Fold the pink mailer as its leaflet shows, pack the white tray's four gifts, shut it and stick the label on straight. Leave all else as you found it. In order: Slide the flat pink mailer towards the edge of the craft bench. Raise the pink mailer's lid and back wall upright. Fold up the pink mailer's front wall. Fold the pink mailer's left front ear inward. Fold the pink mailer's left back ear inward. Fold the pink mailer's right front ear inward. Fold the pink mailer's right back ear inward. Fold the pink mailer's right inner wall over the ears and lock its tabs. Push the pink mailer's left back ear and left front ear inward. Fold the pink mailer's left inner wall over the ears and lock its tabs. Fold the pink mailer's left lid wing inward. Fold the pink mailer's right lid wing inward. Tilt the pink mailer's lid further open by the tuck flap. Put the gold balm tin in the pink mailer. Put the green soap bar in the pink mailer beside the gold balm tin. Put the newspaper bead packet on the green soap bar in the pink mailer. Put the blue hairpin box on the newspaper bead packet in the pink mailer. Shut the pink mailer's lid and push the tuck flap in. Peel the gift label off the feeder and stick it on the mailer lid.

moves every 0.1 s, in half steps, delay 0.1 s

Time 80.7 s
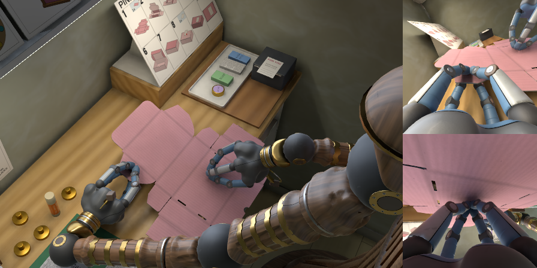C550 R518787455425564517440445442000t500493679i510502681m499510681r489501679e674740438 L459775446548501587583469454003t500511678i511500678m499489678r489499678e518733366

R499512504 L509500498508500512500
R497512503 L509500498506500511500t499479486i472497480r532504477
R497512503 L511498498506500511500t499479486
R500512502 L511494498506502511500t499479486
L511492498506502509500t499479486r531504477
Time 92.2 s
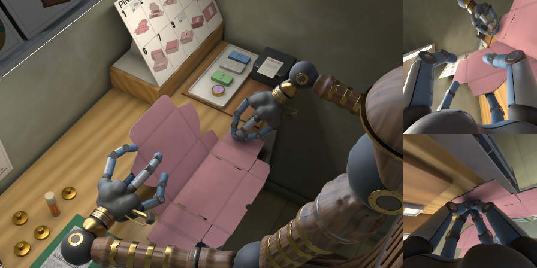C550 R538790495440579486462456418000t500493679i509502680m499510681r489501679e671743455 L473756438550501587572555458090t500555679i554500679m500445679r445500679e540743360

L544490477501502504500t500492500i492500500m500509500
L539492478503502505500t500488500i489500500m500513500
L530496482508504512500t500488500i489500500m500513500
L521500486512504519500t500488500i488500500m500513500
L519500488514502519500t500488500i488500500m500513500
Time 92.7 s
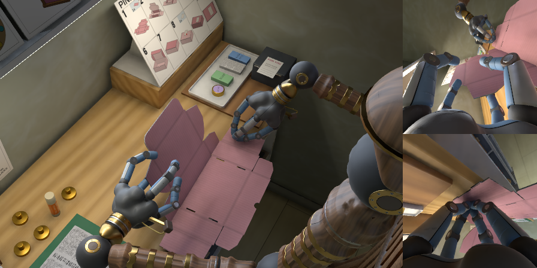C550 R538790495440579486462456418000t500493679i509502680m499510681r489501679e671743455 L484754431551503586567561458067t500543679i544500679m500457679r444500679e550746356

L519500488514500521500t500488500i488500500m500513499
L521500488514500521500t500495500i489500500m500506499
L521500488514502521500t500495500i495500500m500505500
L526502483513502525500t500498499i498500499m500503499r503500500
L533508480510502529500t500491496i490500494m500513494r514500497
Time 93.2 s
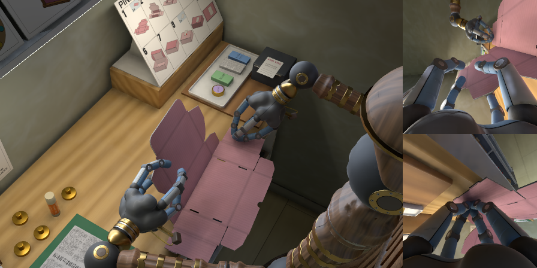C550 R538790495440579486462456418000t500493679i509502680m499510681r489501679e671743455 L489755428552502586553578466039t500529679i529500679m500471679r444500679e555747354

L537512479510502529500t500485491i479500487m500523487r526500492
L537514479512502529500t500481489i472500483m500528483r532500488
L535516479512502529500i481500488m500518488r523500491
L533518478512504529500t500492497i488499495m501512494
L531520480512504529500t500493497r507500498
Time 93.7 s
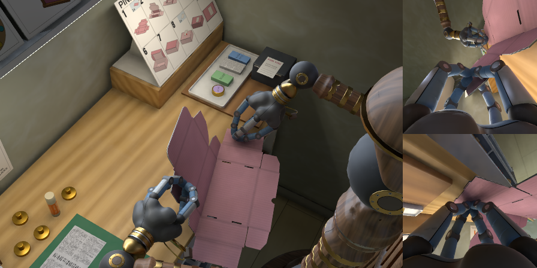C550 R538790495440579486462456418000t500493679i509502680m499510681r489501679e671743455 L498758423551507586528593475000t500512670i510501668m496494666r472500670e565748350

L530522482510504529500t500493498m504508497r505500499
L530526482507504532500t500494498i490500496m504506498r502502501
L530528484505506534500t500496500i494500498m504503500r499502502e526498483
L528526483503506533500t500499501i498500500m504499502r495502503
L528526485503506533500t500501502i500500502m504496504r492501504
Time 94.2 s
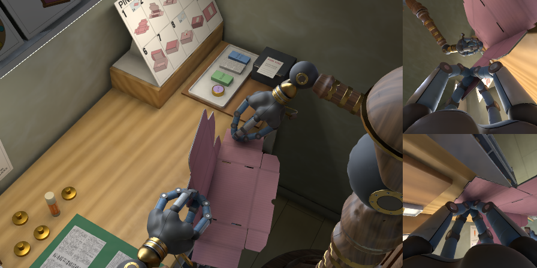C550 R538790495440579486462456418000t500493679i509502680m499510681r489501679e671743455 L506765418551515585498599484000t500511673i510500671m496495669r472499672e573748347

L526528485503508533500t500502502i502500503m504495505r492501504
L526528485503508533500t500502502i503500503m503494504r493501503
L521530486503508533500t500502502i503500502m502495503r495500502
L521532490503510533500t500502502i503500502m501496502r496500501
L518532492503512533500m501497502r497500501
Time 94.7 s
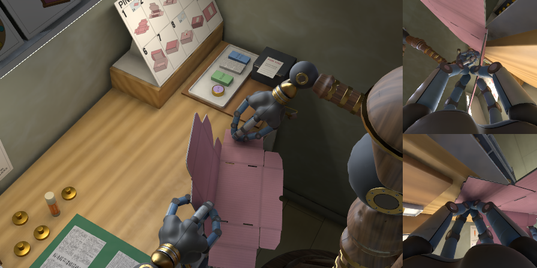C550 R538790495440579486462456418000t500493679i509502680m499510681r489501679e671742455 L512774414549529582465593488007t500514676i515500676m499488675r461500677e580748343

L516530493502510531500t500503502i502500502m500497502
L509520496500506518500i502500501r498499500
Lm500498501r499499501
hold
Li501500501
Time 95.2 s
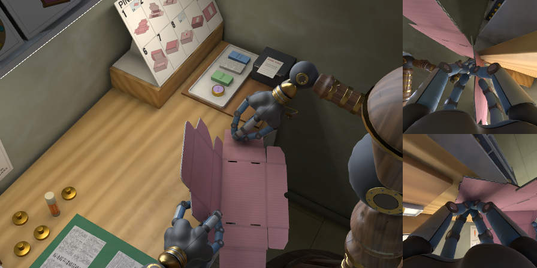C550 R538790495440579486462456418000t500493679i509502680m499510681r489501679e671742455 L514780412548537579446584493008t500512676i518500678m500484678r457502678e583747341

L502498498t500513503i508500501m500490501r500498500
L494490480497498493500t500515502i512500501m500486501
L486482460497496487500t500525503i519500500m500480501r499497500e487502495
L482482459495494485500t500525503i520500501m500479501e481500482
L484486468495494483500t500521502i516500500e481500474
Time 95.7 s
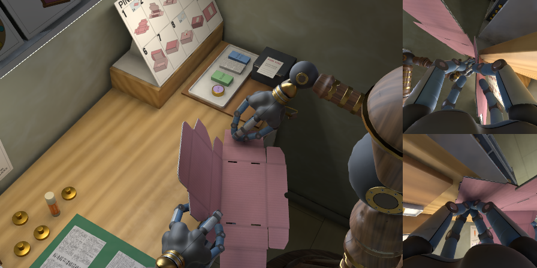C550 R538790495440579486462456418000t500493679i509502680m499510681r489501679e671743455 L513778407548537580450586491035t500525677i529500679m500471679r455502679e582748341

L483486474496494481500t500509500m500491500e479498473
L483486476495490476500e479498475
L485486476492488472500e482498478
L487490477492488470500e484498478
L486490479492488470500e485498483
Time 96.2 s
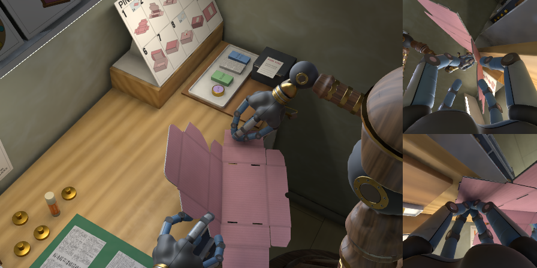C550 R538790495440579486462456418000t500493679i509502680m499510681r489501679e671743455 L508774400549531581470594482070t500545679i545500679m500456679r455500679e577747334

L487490483492488470500e490498488
L491490486492488470500e494498491
L492490488490488469500e495498495
L492490490490488469500e495498493
L491490492492488470500e497498485
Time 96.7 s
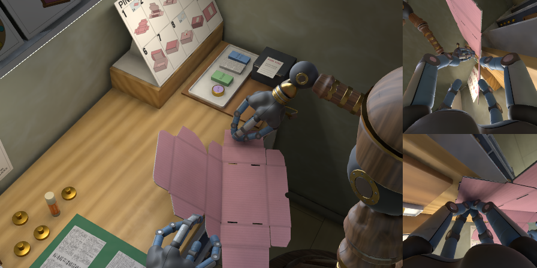C550 R538790495440579486462456418000t500493679i509502680m499510681r489501679e671743455 L504772395548524585502596472070t500545679i545500679m500455679r455500679e574747330

L491490492492488470500e498496479
L491490492492488470500e497494475
L490490492492488470500e498494471
L489492494492488470500e498494469
L489492496492488470500e499492465
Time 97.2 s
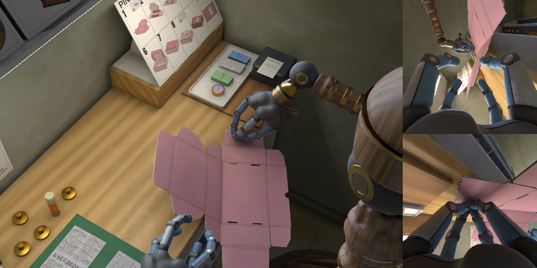C550 R538790495440579486462457418000t500493679i509502680m499510681r489501679e671743455 L501769393544518588533588466070t500545679i545500679m500455679r455500679e573745325

L488490498492488470500e500490463
L490490498492486472500e500488459
L490490498492486472500e501486457
L490492500492488470500e499488465
L487492501492488470500e502494482
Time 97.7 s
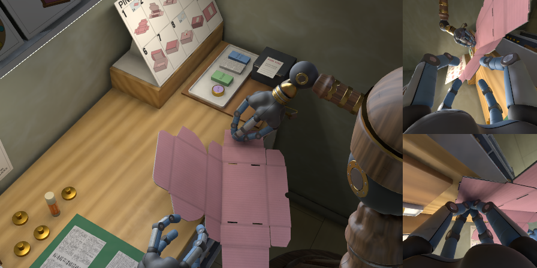C550 R538790495440579486462457418000t500493679i509502680m499510681r489501679e671743455 L498766393538514591561571464070t500545679i545500679m500455679r455500679e573742314

L487490501492486470500e506498493
L489492504492486470500
L489492504492488470500
L489492506492488470500
L488492508492488472500
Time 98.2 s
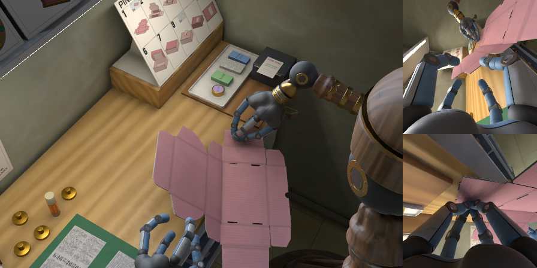C550 R538790495440579486462457418000t500493679i509502680m499510681r489501679e671743455 L494764394531511594582546467070t500545679i545500679m500455679r455500679e573742312

L488492508490488471500
L486492509490488469500
L488492510492488470500
L489492512492486472500e506496491
L489492514492486472500e506496491
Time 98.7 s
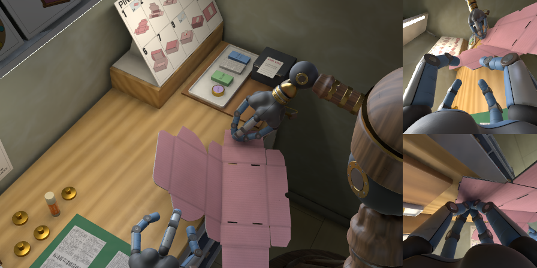C550 R538790495440579486462457418000t500493679i509502680m499510681r489501679e671743455 L490762396524512596595517475070t500545679i545500679m500455679r455500679e574742312

L491494512495490476500e503498497
L497496505497496487500
L500498502
hold
hold
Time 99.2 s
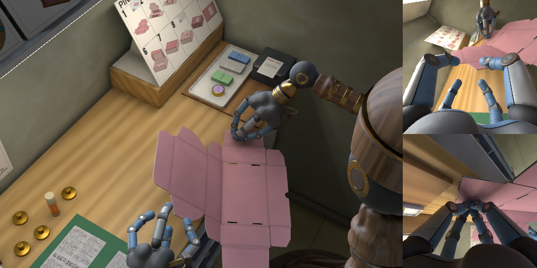C550 R538790495440579486462457418000t500493679i509502680m499510681r489501679e671743455 L487761399519513597598499481070t500545679i545500679m500455679r455500679e575741311

L507504516500498500500t500495500i496500500m500505500r505500500
L509508535500498498500t500490500i490500500m500511500r510500500
L509510543501498496500t500488500i489500500m500512500r512500500
L509510543t500496500m500503500r507500500
L510510541498498498500t500494498i491500497m500509497r509500497
